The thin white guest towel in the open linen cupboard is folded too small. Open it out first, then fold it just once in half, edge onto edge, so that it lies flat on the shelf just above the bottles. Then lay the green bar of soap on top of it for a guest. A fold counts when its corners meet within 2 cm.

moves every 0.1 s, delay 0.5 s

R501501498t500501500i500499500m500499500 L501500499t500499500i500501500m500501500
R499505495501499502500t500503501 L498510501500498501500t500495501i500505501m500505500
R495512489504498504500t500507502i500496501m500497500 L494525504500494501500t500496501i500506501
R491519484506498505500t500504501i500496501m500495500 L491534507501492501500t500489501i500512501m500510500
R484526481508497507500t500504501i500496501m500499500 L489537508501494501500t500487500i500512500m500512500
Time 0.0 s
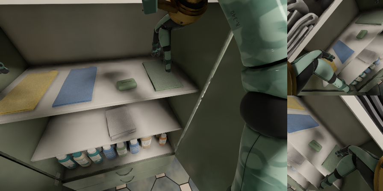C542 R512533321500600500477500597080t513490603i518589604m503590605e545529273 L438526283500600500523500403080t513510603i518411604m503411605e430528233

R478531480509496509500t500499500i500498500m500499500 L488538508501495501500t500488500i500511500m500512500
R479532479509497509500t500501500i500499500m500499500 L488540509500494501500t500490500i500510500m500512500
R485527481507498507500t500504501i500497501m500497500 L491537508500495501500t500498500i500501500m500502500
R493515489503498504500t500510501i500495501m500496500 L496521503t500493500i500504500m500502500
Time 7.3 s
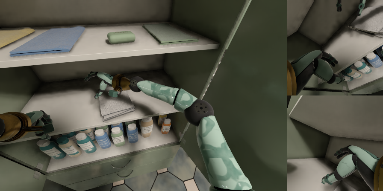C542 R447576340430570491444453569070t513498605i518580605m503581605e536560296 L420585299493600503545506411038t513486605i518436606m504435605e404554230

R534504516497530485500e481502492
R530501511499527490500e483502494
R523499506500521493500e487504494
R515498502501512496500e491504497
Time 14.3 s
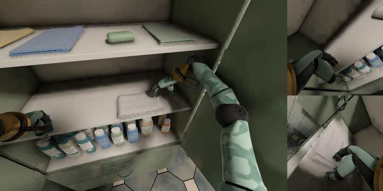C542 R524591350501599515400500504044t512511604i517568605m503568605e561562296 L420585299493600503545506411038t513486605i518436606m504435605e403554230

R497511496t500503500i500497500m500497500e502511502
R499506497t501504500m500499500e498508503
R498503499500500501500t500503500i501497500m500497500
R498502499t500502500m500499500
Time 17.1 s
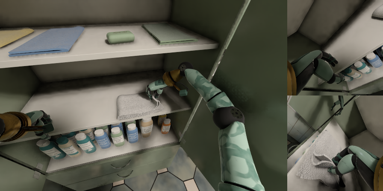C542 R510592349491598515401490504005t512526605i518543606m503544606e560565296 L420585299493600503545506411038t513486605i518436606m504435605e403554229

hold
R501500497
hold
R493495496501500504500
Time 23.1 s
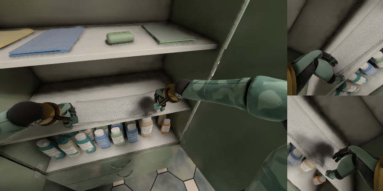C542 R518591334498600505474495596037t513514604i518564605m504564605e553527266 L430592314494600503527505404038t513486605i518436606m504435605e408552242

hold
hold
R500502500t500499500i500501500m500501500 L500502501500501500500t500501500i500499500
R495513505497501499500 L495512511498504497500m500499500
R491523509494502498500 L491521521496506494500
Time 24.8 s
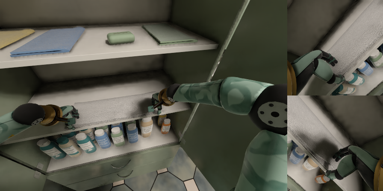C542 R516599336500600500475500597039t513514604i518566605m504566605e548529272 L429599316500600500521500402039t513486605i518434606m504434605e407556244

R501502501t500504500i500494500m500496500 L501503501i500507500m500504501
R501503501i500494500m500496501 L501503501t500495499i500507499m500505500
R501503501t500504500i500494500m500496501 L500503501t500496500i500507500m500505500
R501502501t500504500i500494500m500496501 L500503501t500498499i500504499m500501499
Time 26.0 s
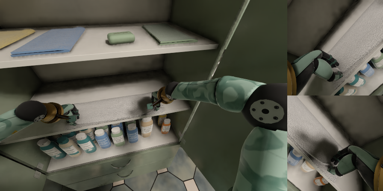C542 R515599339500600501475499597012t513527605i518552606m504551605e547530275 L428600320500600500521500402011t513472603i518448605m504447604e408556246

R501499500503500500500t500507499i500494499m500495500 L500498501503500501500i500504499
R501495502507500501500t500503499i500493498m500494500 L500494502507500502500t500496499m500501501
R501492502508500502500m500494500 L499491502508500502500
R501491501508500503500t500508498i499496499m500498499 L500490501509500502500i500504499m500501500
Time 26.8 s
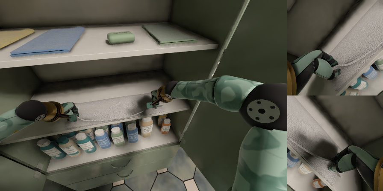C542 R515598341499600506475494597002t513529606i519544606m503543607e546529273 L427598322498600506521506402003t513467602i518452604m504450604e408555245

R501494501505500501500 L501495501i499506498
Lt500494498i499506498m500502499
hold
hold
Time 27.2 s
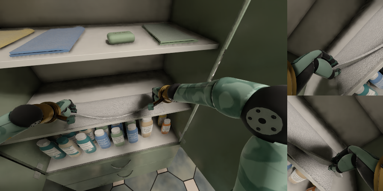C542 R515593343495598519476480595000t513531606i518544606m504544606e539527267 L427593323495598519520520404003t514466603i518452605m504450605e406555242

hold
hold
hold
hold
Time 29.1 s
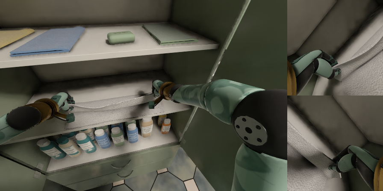C542 R513585350489591540477458588000t512532605i516544606m504544606e536527267 L425585330491591540519541411002t513466603i518452605m504451604e406556242

R495494530509500503500 L494494529509501502500
R494503533 L493503532506500501500
R494513534 L493512533
R494521531501499500500 L494520530
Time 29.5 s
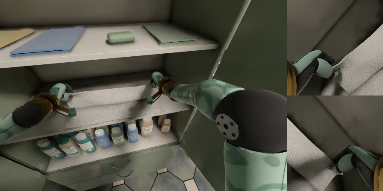C542 R511578359485580558479440577000t512532605i516544606m504544606e533529270 L423578339488580558517560421002t513466603i518451605m504451604e407557245

R495525527 L494525527
R496529524 L495528523
R496532521 L496531520
R496533519500499500500 L496533519
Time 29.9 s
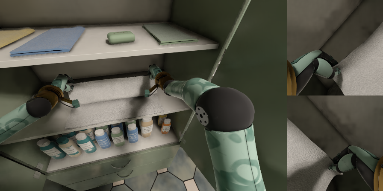C542 R508577373482574565481432571000t512532605i516544606m504544606e532538282 L420577353486573567515568428002t513466603i518451605m504451604e412561255

R497532516 L497531516
R500519509t501511496i501493498m500497498 L499518508
R502504502t501505498i501498499m500500499 L501503501
R501499499t500495499i501507500m500507499 L501497499t500498499i500505498m500501500
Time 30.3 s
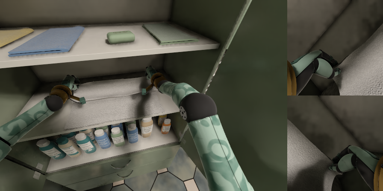C542 R505588385482573566480432570000t512532605i516544606m504544606e530554292 L417589365486573567515568428002t513466603i518451605m504451604e419569264

R500498499t500499499i500503499m500502499 L501496500t500505501i500499500m500497501
R500497499t500491499i500510498m500509499 L501496499t499510502i500494500m500494501
R501496498t500496500i500504499m500503500 L501496498m500495501
R501495497t500491500i500508500m500509500 L501496497t499511501i500491500m500493500
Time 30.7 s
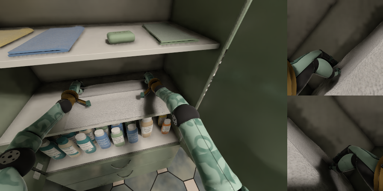C542 R503598392481573566479432570000t513532605i517545606m504545606e531566297 L415599372486573567515568428002t513466603i518451605m504451604e425576270

R501493496t500496500i500504500m500504500 L502493495t500505500i500496500m500497500
R501483490t500493500i500507500m500507500 L503484490t500506500i500494500m500494500
R503475483499500500500t500496500i500503500m500503500 L506476483499500500500t500503500i500497500m500497500
R505481474494500498500t500493500i500506500m500506500 L507481475493500499500t500506500i500494500m500494500e485473485
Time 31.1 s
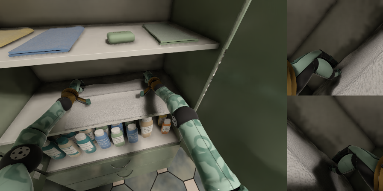C542 R503597394481573565479432570011t513528604i518552605m504551605e532568297 L415597373486573567515568428011t513472604i518449605m504447605e429575271

R506492469488500496500t500496500i500503500m500504500 L507493469487500498500t500503500i500497500m500497500e491471485
R507498468485500496500t500495500i500505500m500505500 L508500467485500497500t500505500i500496500m500496500
R508501468484500496500 L508502467484500497500
R508501466484500496500 L510502466484500497500m500498500
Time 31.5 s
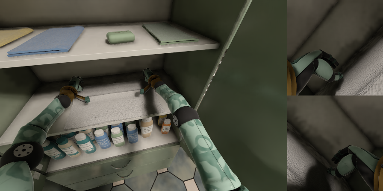C542 R503592393481573565479432570025t513521604i518558605m504558605e532560294 L415592372486573567515568428025t512479604i518442605m504442605e426568269

R508500464484500496500 L511501464484500497500
R509500461485500495500 L511501461484500497500
R509500458485499495500 L511501458484500496500
R510501456485500496500 L512501456486500497500
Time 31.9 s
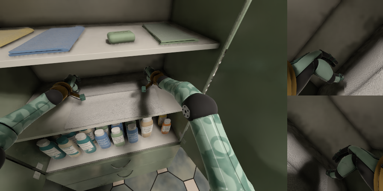C542 R506588381485585551476447581035t513515604i518563605m504564605e535545288 L418588360489584552517554417034t512484604i518437605m504437605e422555262

R511502456486501496500 L512501456487500497500
R511503456488501497500 L511502457488500497500
R511504456489501497500 L511504457489500498500
R511505456490502497500 L511504457490499499500
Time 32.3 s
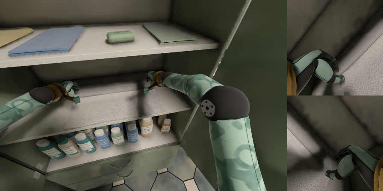C542 R510588364492595531474468591038t513514604i518565605m504565605e539534279 L421589344493595531519532407037t512486604i518436605m504436605e418547252

R510505459492502498500 L511504460492499499500
R506503474495501499500 L507502475495500499500
hold
hold
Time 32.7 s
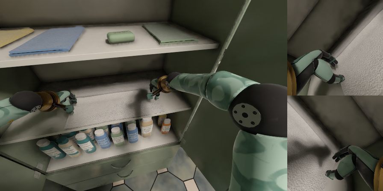C542 R514589345497599513473487595038t513514604i518565605m504565605e542527268 L426590325497599513520513403037t512486604i518436605m504436605e413544241

hold
hold
hold
R502499497 L502499497
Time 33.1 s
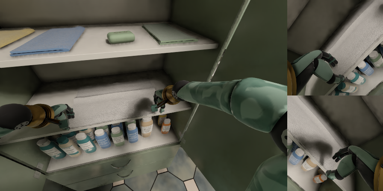C542 R517591331499600504475496597038t513514604i518565605m504565605e543524262 L429591311499600504521504402037t512486604i518436605m504436605e411544236

R502499497 L502499497
hold
hold
hold
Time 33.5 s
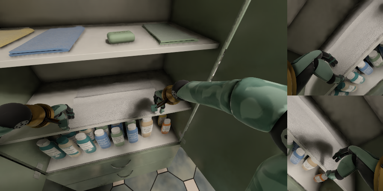C542 R517591331500600503475497597038t513514604i518565605m504565605e543524261 L429591311499600503521503402037t512486604i518436605m504436605e411544235

R502506499505498502500t500495500i500505500m500505500 L500507499507499502500t501505500i500495500m500495500
R502511499510495503500 L500515498514499503500
R502513498512494503500 L501517497516500503500
R501513498512495504500 L501517498516500504500i500498500m500498500
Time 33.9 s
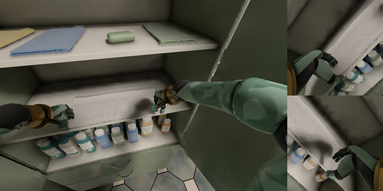C542 R518591331500600503475497597038t513514604i518565605m504565605e543524261 L430591311499600503521503402037t512486604i518436605m504436605e411544236

R502513499512495504500e493503509 L501518499516499504500t500501500
R502513499512494504500e493504513 L501516499515499503500
R502513499511494505500e495506517 L502509499510500502500
R502513499510495505500e497509519
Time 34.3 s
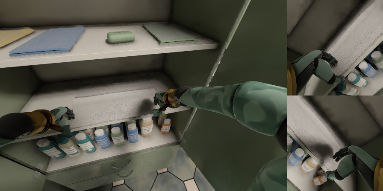C542 R518594331496599513471486595046t512510604i518569605m504569605e543524261 L429595311496599517521517404045t513490605i518432605m503431605e408546232

R502511499507497503500 L501503499
R502509498 L501506499
R502505495 L502505494
R503504491 L503504489
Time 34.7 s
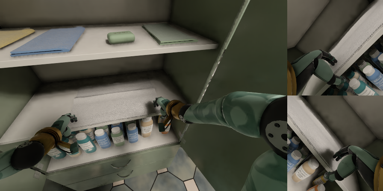C542 R518600332488595530464468588048t512509604i518569605m504570605e541525265 L429603312491592538521539410048t513491605i518431605m503430605e404554233

R503503489m500497500 L504504487m500503500
R503503489t500502500i500494500m500499500 L504503487t500498500i500506500m500501500
R502502493t500504500i500496500 Lt500496500i500504500m500502500
R501502498t501509500i500494501m500497500 L501502498t500497500i500501500m500501500
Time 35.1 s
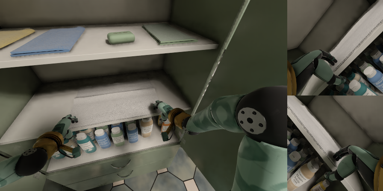C542 R518604332483591538463459583050t512509604i518572605m504572605e540527270 L429604312490591540520542411050t513491605i518428605m503428605e403556233

R500501501t500504500i500499500m500495500 L500502501i500503500
R499501502t500504500m500491500 L500501502t500494499i500506500m500503499
R499501503t499500500i500498500m500499500 L500501503t500496500i500509500m500507500
R499501503t500505500i500495501m500499500 L499500503i500513500m500512500
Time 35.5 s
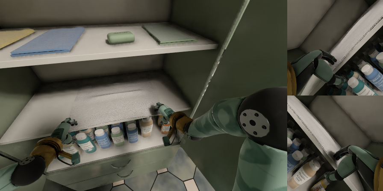C542 R519604328483591538463458583051t512510604i518573605m503574605e540527268 L430604307490591541520542411051t513490605i518427605m503426605e402557230

R499500503t500503500i500492500m500493500 L499500503t500497500m500512500
R499500503i500488500m500488500 L500501503i500499500m500512500
R499500503497500499500t500503500i500488500m500488500 L500501502497500499500t500497500m500505500
R500500502495500498500i500488500m500487500 L500501502494500499500t500493500m500499500
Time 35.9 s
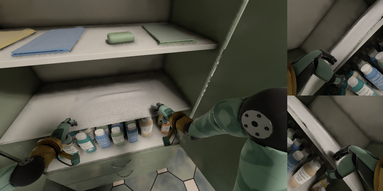C542 R518603329483591538463459583042t513516604i518571605m503570605e540527268 L430604308490591540520541411045t513486604i518429605m503428605e402556231

R499500502491500496500i500501499m500501499 L500501503490500498500t500499500i500504500m500501500
R499500503486500494500t500506500i500503499m500503499 L499500503486500497500t500496499i500508500m500503500
R499500504484500493500t500501500i500495499m500497499 L499499505484500496500t500497500i500507500m500507501e513482509
R499499505485500493500t500504499i500491500m500494500 L499499506484499496500t500493500i500512500m500511501e513484511
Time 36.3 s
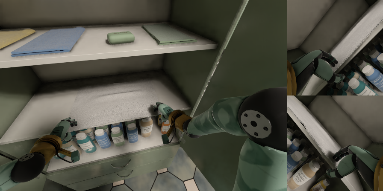C542 R518603330484591538463459583033t513518604i518564605m503565606e540526268 L430603309490591540520541411034t513483604i518435605m503436606e403555232

R498500505487500494500t500503500i500494500 L499500505486499497500t500491501i500512500m500511501
R499501503490500496500i500496500m500496500 L499501504489500497500t499498500i500506500m500498500
R500501501493500497500i500496500m500496500 L500502502493501498500t500497500i500507500
R500501501496500498500t500503501 L501502500496500499500t500496500i500507500
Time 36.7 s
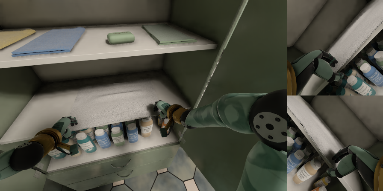C542 R517602331490597524460474588027t513523604i518562605m503562605e544526267 L429602311494597525521526406029t513479604i518435605m504438605e407548235

R501501500t500504500i500496500m500496500 Lt500496500
R502500497t500505500i500496500m500496501 L501501497t500496500i500502499
R505496488t500507499i500495500 L502498488t500495500
R507492480i500494500m500495500 L502493479
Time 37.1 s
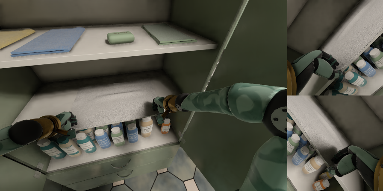C542 R516601333497600508459492591017t513525604i518555605m503556605e549527270 L429600312498600508523508403015t513472605i518444606m504446605e411544238

R507487481501501500500t499507499i500493499m500494499 L502487480501500500500t500495500
R505484488503501501500i500494500m500493500e513497489 L501484487503500501500t500495500
R503488496504500502500t500505500i500494500m500494500e522503499 L501487496504501502500t500494500e495505495
R502493503505500503500t500505500i500493499m500494499e523507506 L501492502506501502500i500503499m500501500e493509500
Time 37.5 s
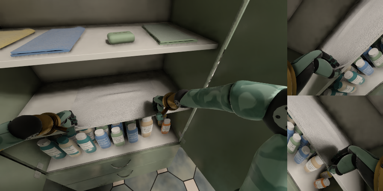C542 R517600332498600505458494591013t513527605i518554606m503552606e550526267 L429600311498600506523506403012t513468605i518446606m504440605e411544235

R500494507507501503500t500507500i500492498m500493499e518507506 L500494506507500502500t500493497i500506498m500503499e494509501
R499494508508501503500t500502499i500492498m500492499e509504504 L499494507508500501500t501488495i499511497m500506499e495508502
R499495505507500503500t501508498i499495499m501496498e503502503 L499495505507500501500t501486495i499512497m500506499e497505501
R500497501t501517495i498490496m501493496 L500497501t501487495e499502502
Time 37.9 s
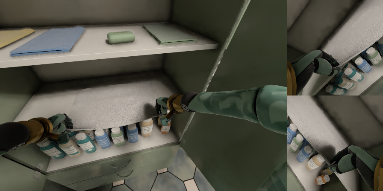C542 R519594326497600509459491591003t512532605i518548606m503547606e557525261 L429594305498600509523510403007t513463605i518446606m504440605e409545230

Rt502523493i498488495m501492496 Lt501486495
Rt502524493i498487495m501491496 Li499512496m500503499
hold
Rm502490495
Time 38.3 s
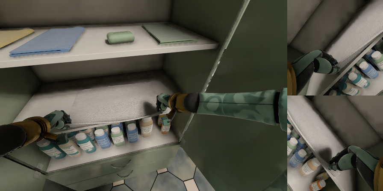C542 R518592329492598518461480590001t512530606i519543606m502543607e562527262 L429592308496598520522520405001t513460604i518448605m504444604e406548228

Ri501490496 Li500513496
R501501500t503521493 L500501500t502486494
hold
hold
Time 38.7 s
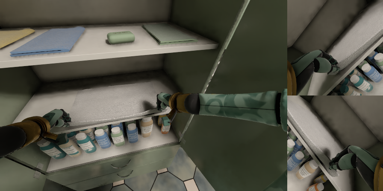C542 R518591329491598520461478589000t511534606i517539604m503544607e562527262 L429591308495598521522522405000t513459604i517447606m504446604e406549229

hold
hold
R498491509506501503500 L498490510507500502500
R496481520512501505500 L496480521513500503500
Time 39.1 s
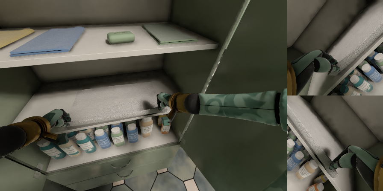C542 R518591330491598520460478589000t511533606i515539604m504543607e562527262 L429592308495598521522522405000t513460604i518448606m503446604e406549229

R496479526514501506500 L496478526515500504500
R496479528515501506500 L496479527515500504500
R496479528515501506500 L495480528515500503500
R495480528514501506500 L494481529515500503500
R494484531512501505500 L493485532513500503500
